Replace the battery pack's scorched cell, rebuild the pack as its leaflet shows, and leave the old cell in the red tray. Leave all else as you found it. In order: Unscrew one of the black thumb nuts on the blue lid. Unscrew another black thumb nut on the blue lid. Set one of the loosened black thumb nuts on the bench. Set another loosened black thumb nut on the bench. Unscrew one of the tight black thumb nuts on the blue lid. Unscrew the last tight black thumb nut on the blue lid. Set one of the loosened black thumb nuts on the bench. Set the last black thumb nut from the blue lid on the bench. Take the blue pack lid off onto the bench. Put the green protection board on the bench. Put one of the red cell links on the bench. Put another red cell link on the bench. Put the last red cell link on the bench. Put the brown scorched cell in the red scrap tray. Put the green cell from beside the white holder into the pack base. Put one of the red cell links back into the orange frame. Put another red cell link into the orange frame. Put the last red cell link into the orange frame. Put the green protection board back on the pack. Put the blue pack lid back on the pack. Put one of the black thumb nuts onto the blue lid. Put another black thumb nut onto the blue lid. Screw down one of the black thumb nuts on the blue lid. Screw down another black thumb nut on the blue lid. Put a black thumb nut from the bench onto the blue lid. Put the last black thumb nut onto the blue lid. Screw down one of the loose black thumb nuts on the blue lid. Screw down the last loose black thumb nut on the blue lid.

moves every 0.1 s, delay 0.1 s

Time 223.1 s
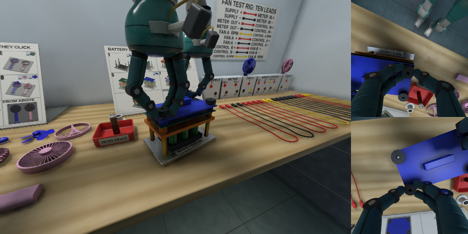C525 R514519334499600500400499490016t500483645i512515646m488517646e582464301 L494519301500600500412500453015t500515645i512482646m488484646e421466289 E494525

R500501499499523500500t500499500i500499500m500499500 L499499500500524500500t500501500i500501500m500501500
R500501499500506500500t500498500i500501500m500501500 Lt500502500i500499500m500499500
Rt500497500i500503500m500503500 Lt500503500i500498500m500498500
R500500500500500500500 Lt500504499i500497499m500496499
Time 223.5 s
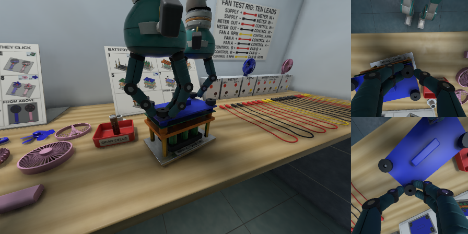C525 R514519334499600500401499511020t500480645i512517646m488519646e582464302 L494519301500600500404500473020t500518645i512479647m488482647e421466289 E494525

hold
Lt500502500
Rt500499500i500503500m500501500
R500500500500486500500 L501500500500486500500t500502501i500501501
